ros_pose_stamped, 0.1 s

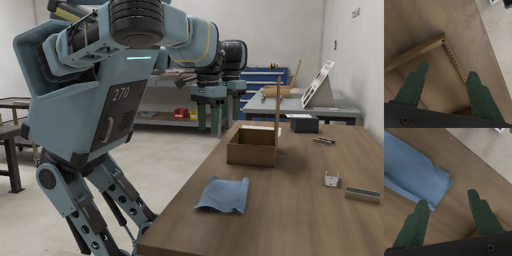R 411 -96 172, 0 0 -100, -76 64 0, 50. L 436 106 172, 0 0 -100, -76 64 0, 50. Base. Camera 633 -951 378, -29 93 -23, 95 30 -1
right_pose: {position: {x: 0.4109, y: -0.0957, z: 0.1718}, orientation: {x: 0.422, y: -0.907, z: 0.002, w: 0.001}}
right_gripper: {position: 0.0501}
left_pose: {position: {x: 0.4364, y: 0.1056, z: 0.1721}, orientation: {x: 0.422, y: -0.907, z: 0.001, w: 0.002}}
left_gripper: {position: 0.0498}
base: {forward: 0.0000, left: 0.0000, turn_left: 0.000}

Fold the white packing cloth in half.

right_pose: {position: {x: 0.4112, y: -0.0953, z: 0.1717}, orientation: {x: 0.422, y: -0.907, z: 0.003, w: 0.001}}
left_pose: {position: {x: 0.4363, y: 0.1060, z: 0.1720}, orientation: {x: 0.422, y: -0.907, z: 0.001, w: 0.003}}
base: {forward: 0.0000, left: 0.0277, turn_left: -0.001}
